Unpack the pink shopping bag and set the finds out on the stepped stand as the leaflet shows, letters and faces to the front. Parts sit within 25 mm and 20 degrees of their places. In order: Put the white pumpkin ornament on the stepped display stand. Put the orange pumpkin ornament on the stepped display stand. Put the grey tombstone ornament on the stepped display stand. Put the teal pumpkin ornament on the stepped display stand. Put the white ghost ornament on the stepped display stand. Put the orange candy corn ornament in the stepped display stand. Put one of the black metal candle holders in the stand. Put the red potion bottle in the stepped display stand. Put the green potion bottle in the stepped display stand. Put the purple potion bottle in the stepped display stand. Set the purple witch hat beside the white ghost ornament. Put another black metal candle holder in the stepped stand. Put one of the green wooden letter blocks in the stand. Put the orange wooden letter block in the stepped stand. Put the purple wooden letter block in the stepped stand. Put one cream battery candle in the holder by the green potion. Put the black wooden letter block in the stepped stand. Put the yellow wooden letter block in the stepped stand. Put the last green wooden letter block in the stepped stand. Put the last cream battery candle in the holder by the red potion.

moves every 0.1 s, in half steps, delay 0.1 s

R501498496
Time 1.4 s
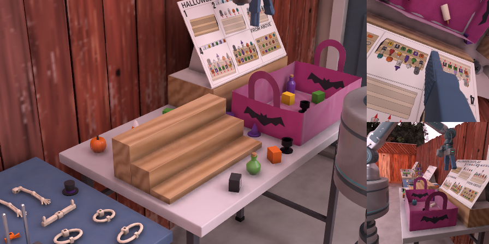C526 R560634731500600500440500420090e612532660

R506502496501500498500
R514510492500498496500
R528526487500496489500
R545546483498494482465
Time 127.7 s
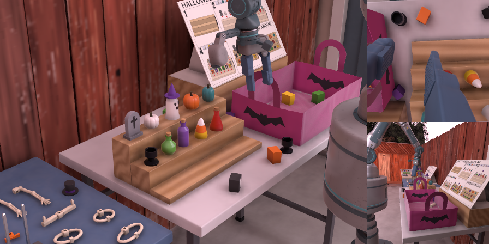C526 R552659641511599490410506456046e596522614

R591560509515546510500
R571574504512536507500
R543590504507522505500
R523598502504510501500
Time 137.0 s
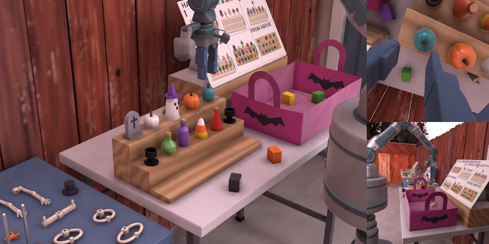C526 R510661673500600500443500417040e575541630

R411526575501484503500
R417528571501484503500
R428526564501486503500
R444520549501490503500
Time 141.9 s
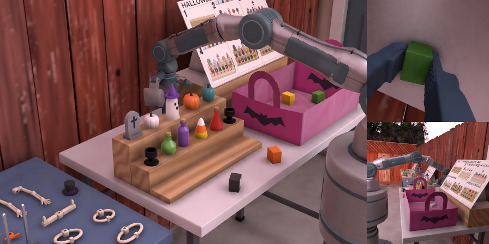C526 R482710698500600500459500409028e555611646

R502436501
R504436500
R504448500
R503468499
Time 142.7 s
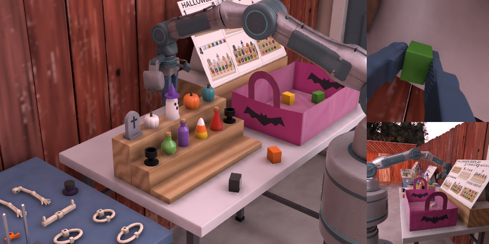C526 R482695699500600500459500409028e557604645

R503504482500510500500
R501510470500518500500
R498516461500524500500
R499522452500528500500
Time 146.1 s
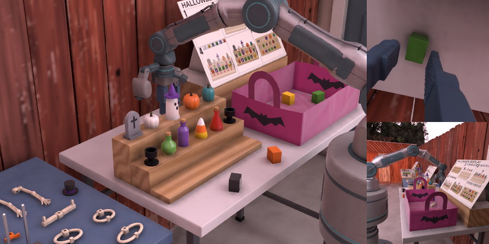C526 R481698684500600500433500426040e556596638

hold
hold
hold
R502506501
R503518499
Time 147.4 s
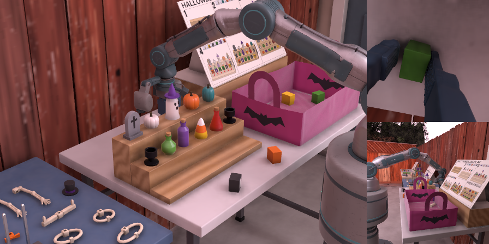C526 R481710684500600500433500426040e554602639

hold
R501498498500498500475
hold
hold
hold
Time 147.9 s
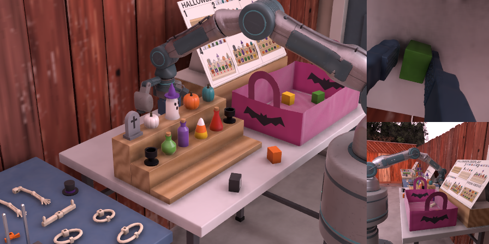C526 R481710685500600500434500425040e554602640

hold
hold
R503494499
R502484501
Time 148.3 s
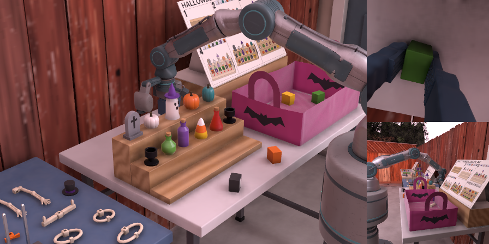C526 R481710684500600500434500425029e554602640

R502472501
R502454501
R503440499
R503438499
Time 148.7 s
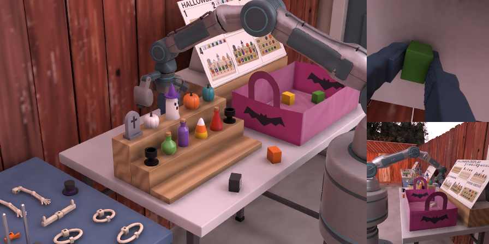C526 R481704685500600500434500425029e555600639

R503450499
R500470500
hold
hold
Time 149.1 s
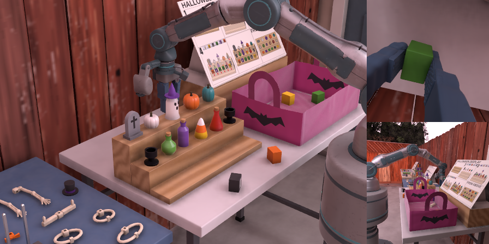C526 R481695685500600500434500425029e557595638

hold
R498500495500506500500
R492506488500512500500
R483514478500520500500
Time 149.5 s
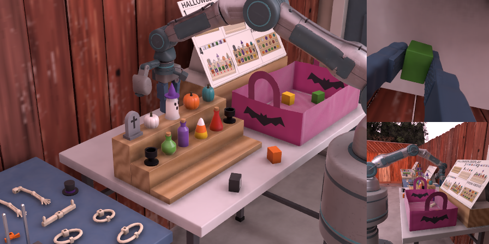C526 R481696684500600500432500427029e556596638

R474522473502524501500
R471530469502526501500
R476536473500524500500
R484536481499518502500
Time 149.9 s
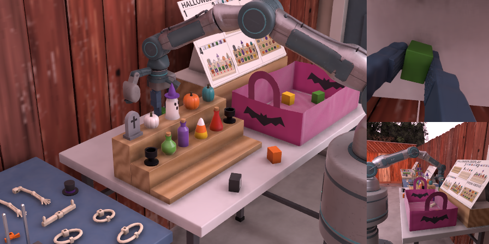C526 R475702679500600500420500440029e553600636

R493530491499510502500
R499522497
R503516499
R503508499
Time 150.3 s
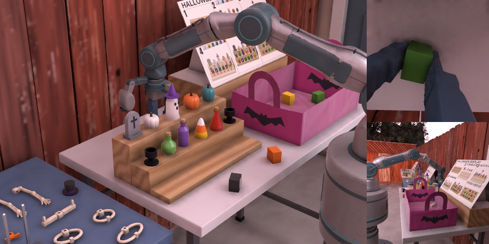C526 R473708677500600500417500445029e550605635

R503504499
R502506501
R502510501500500500515
R502506501500500500512
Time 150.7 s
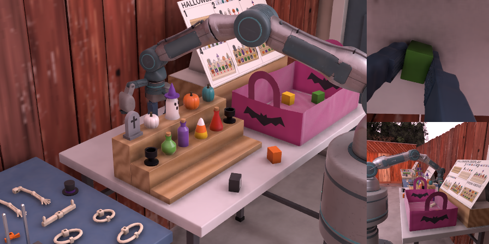C526 R473710677500600500417500445029e550606635

R503502499
hold
hold
hold
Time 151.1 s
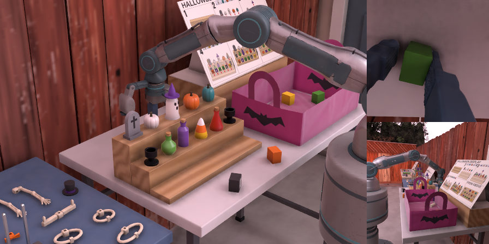C526 R473711677500600500417500445041e550607636

hold
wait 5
R501484498
R499468497
R499444497502498501500
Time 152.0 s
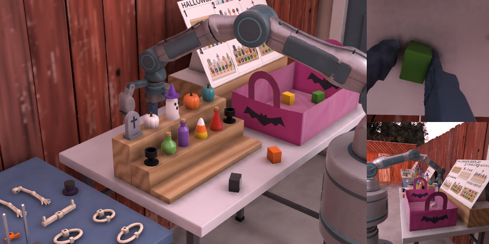C526 R473709677500600500417500445041e550606635

R501430496500492500500
R505418498500480500500
R506418500500466500500
R507428503500450500500
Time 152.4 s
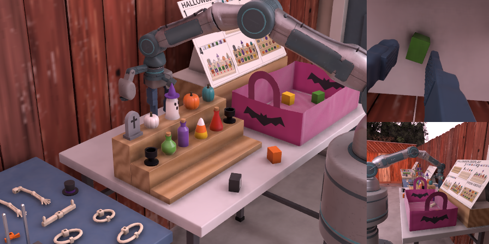C526 R473695677500600500422500437041e552599634

R507442503500436500500
R509454504501428498500
R511456504501426498503
R510464506498426499500
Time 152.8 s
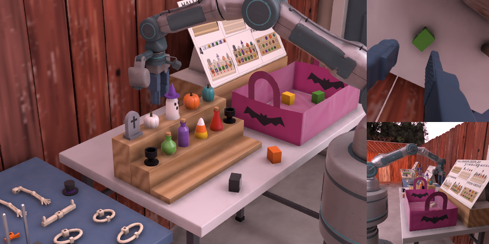C526 R474684677500600501459501409041e555593633

R509468505498426499500
R509480505500424500500
R509490504501422498496
R509504504501422498500
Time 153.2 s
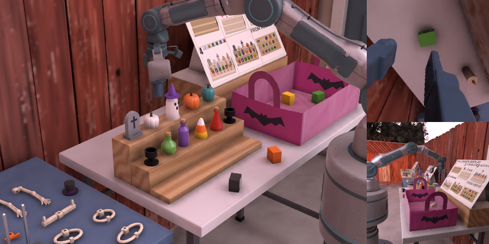C526 R476679679499600500513500401044e557591633

R509514505500422500500
R509520504500422500500
R509518505500422500500
R507520503500424500500
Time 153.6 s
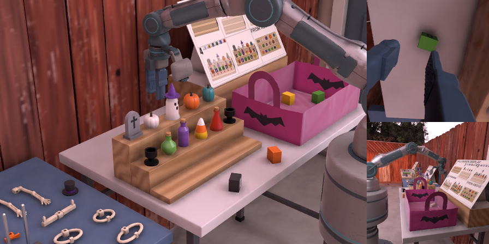C526 R477682680500600500565500424040e557591634

R509522504500424500500
R509522504502422501500
R509522505502422501500
R509522504500424500500
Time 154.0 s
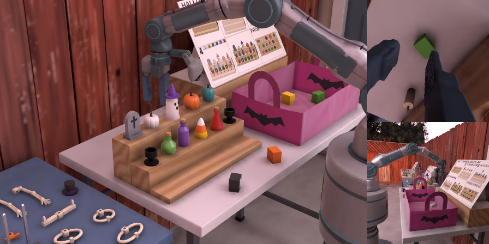C526 R478687681500600500595500470040e557592635

R507524503500424500500
R507526503500428500500
R510526502502432501500
R507526503502442501500
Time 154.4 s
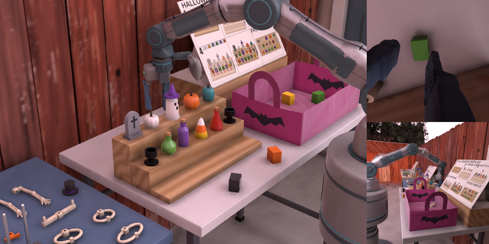C526 R479693681500600500597500523040e556594636

R507520503500454500500
R506516502500468500500
R504508501500478500500
R502502501502488501500
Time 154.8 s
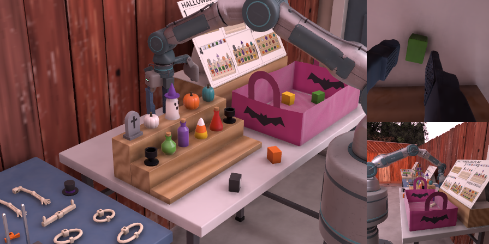C526 R480697682500600500586500552040e556595637

R502500501502494501500
hold
hold
hold
R503508499
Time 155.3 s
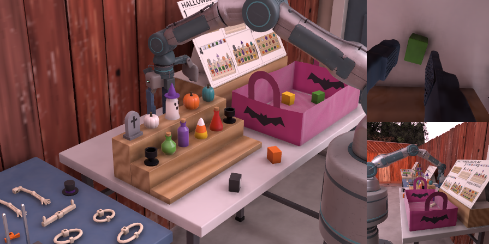C526 R480698682500600501583500555040e556595637

R503520499
R503530499
R502534501
R502536501
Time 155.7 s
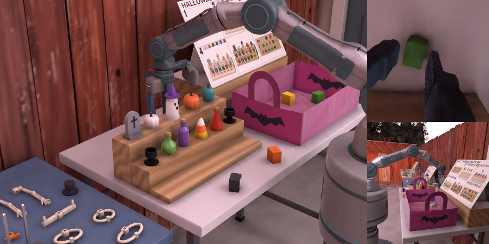C526 R480703682500600501583500555040e555597637

R502534501
R499526497
R496516494
R496506494
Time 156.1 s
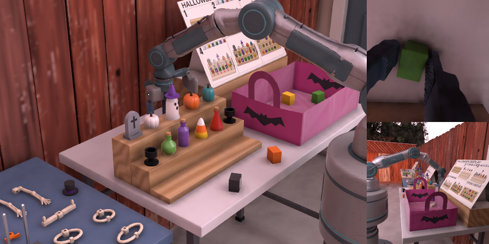C526 R480710682500600501583500555040e553601638

hold
hold
R502496501500500500475
hold
hold
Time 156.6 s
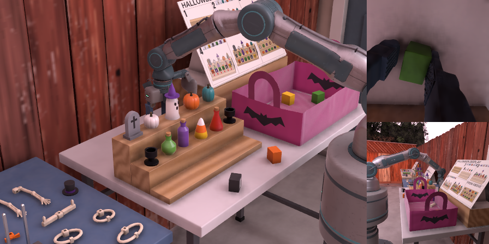C526 R479710682500600501583500555040e553602638

hold
hold
R503498499
R503496499
R503486499
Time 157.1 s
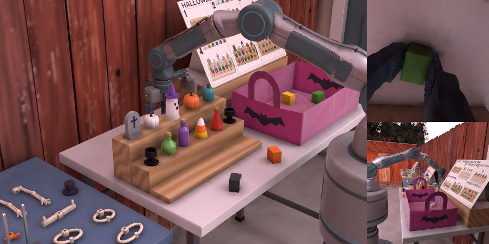C526 R479710682500600501583500555029e553603638

R503472499
R503450499
R501434498
R501432498
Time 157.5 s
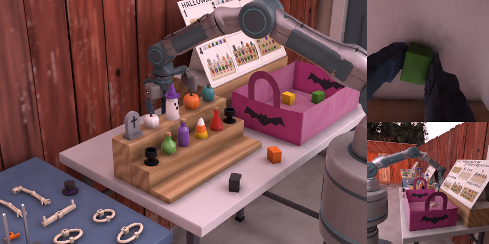C526 R480705682500600501583500555029e554600637

R503446499
R503470499498500499500
R502488501
hold
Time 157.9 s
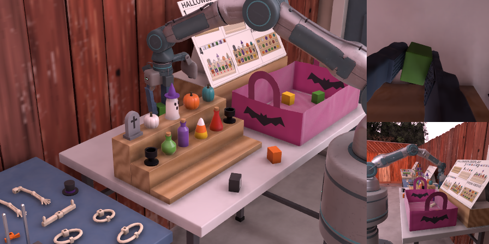C526 R479695682500600500583500555029e556595636

hold
R507488492500504500500
R512476485500508500500
R521454474500514500500
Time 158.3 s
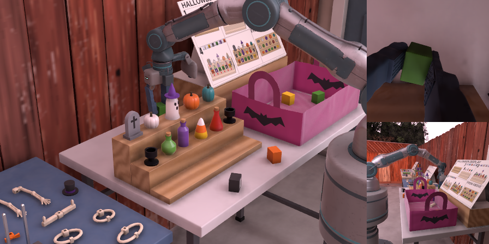C526 R480694681500600500584500555029e556594636

R529436464500520500500
R538412452500528500500
R544400442500532500500
R548398437498536499500
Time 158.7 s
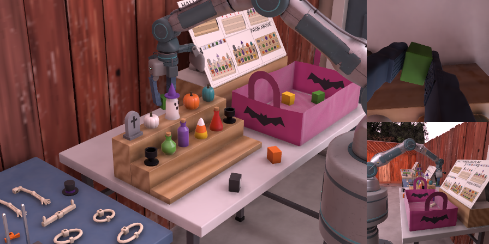C526 R485682674500600500591500542029e562581630

R553404435498538499500
R557416430498542499500
R561428421499546497500
R566454414499548497500
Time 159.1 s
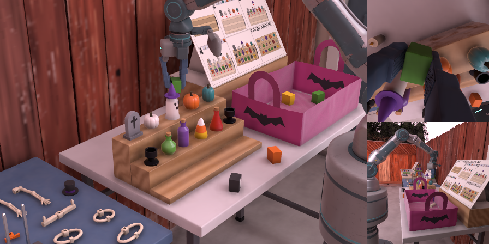C526 R495663661499600501599501515029e575563620

R568484413498550499500
R568520413498552499500
R566546414496552499500
R563566415496548499500
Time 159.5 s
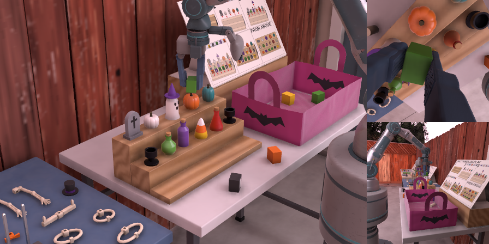C526 R509659643499600501598501479029e588552609

R560574418498546499500
R556578423500542500500
R548582431498538499500
R540584447498530499500
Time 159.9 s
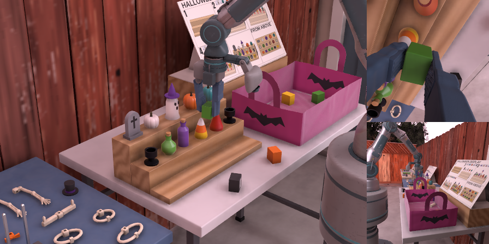C526 R521675626500600501585501448029e591550603

R532584463498522499500
R521578478498514499500
R513568490
R507556498499502502500
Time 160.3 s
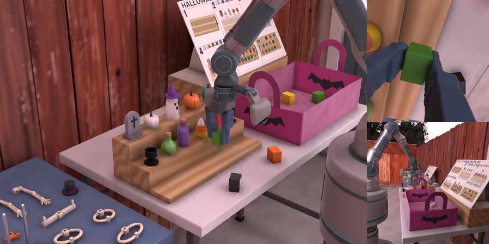C526 R527692617500600500575500434029e584553603

R504544501
R504530501
R502520501
R503510499
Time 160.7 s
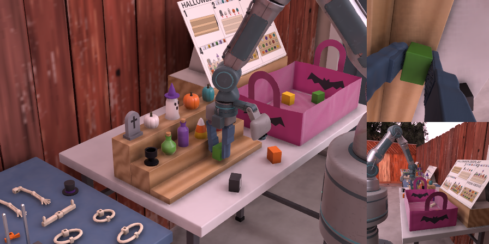C526 R527703617500600500574500433029e577558604

R502504501
R502506501
R502512501500500500514
R503508499500500500506
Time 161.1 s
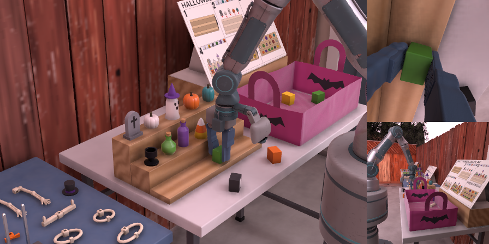C526 R527705617500600500574500433029e575559605

hold
hold
R502498501
hold
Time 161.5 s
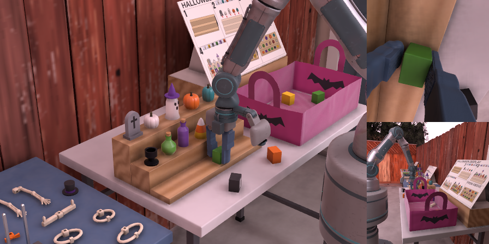C526 R527707617500600500574500433035e574560605

hold
hold
R505484498
R506470496
R506446496
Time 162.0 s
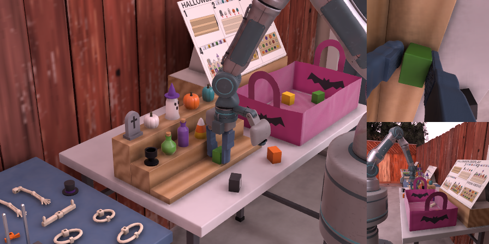C526 R528706617500600500574500433035e575559605

R505426498
R504402501
R507390503501502498500
R516398504501506498500
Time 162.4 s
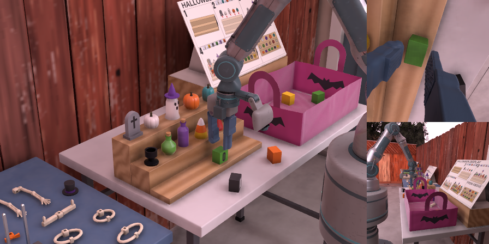C526 R528692616500600500574500433035e586552602

R526422504501510496518
R546460509502518494500
R564496512505526491500
R583530513506532490500
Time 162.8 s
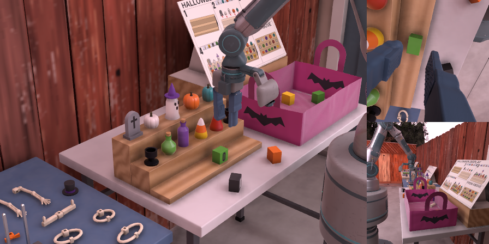C526 R533676617502600501569500428042e599546599

R594548511506534490500
R596558512506534490500
R591558509506534490500
R579552507505530491500
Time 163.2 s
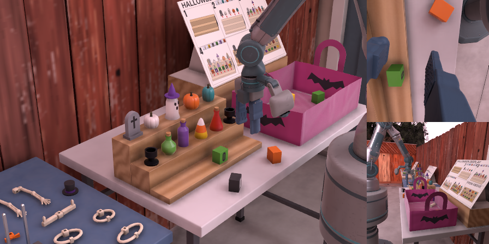C526 R551685620509599504550499413053e601545600

R564542506505524493500
R546528503504516495500
R529518503503510497500
R518508503501506496500
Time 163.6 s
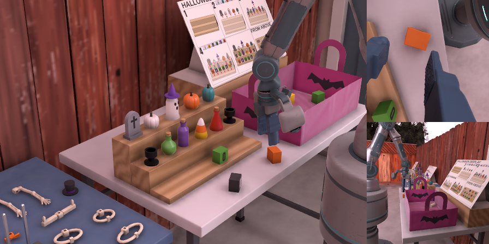C526 R565694621515599505533500406053e598547603

R510504502
hold
hold
hold
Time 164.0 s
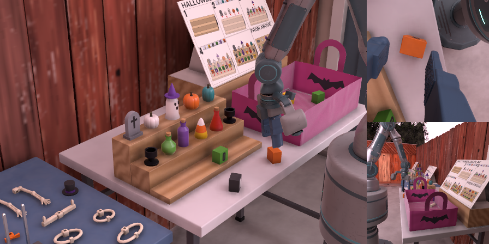C526 R567696622517598505531500405053e596547603

R504508501
R508520501
R510532502
R509536504
R509538504
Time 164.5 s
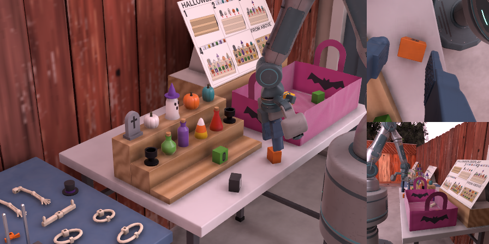C526 R568700622517598505531500405053e593549605

R507536503
R505528504
R503518508
R502506507
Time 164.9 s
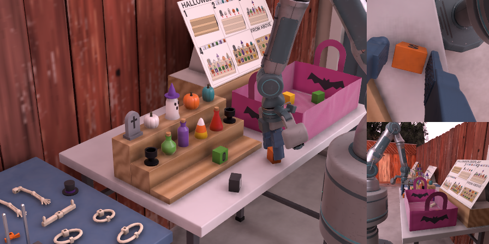C526 R569707623517598505531499405053e585553609

hold
hold
R503498499502500501475
hold
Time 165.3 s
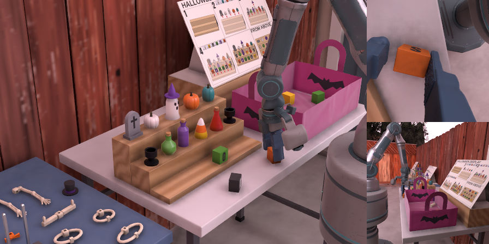C526 R569708624517598505531500405053e584554610

hold
hold
hold
hold
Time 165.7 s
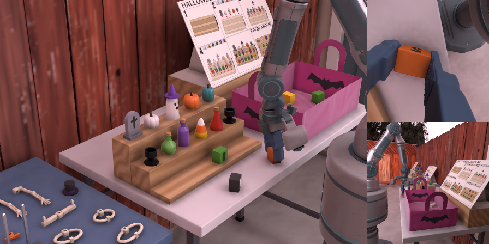C526 R569709624517598506531500405039e584554609

R502496501
R502486501
R503472499
R503452499
R502438501
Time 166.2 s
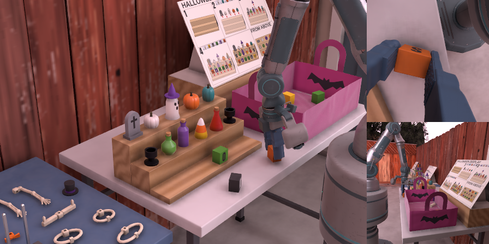C526 R569706624517598506531500405038e587552608

R502438501
R503450499
R503470499
hold
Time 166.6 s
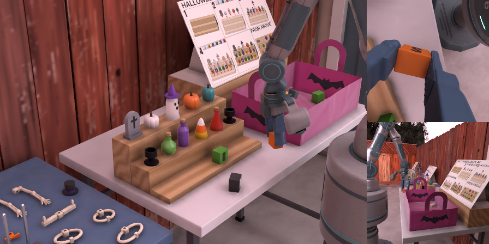C526 R570694624516599506531501405038e599546604

hold
hold
hold
hold
R491498495499504502500
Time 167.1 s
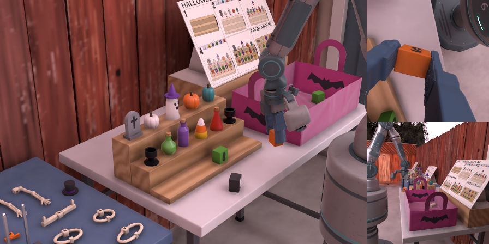C526 R570693624517598506531500405038e600546603

R477496487501508503500
R456496474501516503500
R436494460500524504500
R415492448500532506500
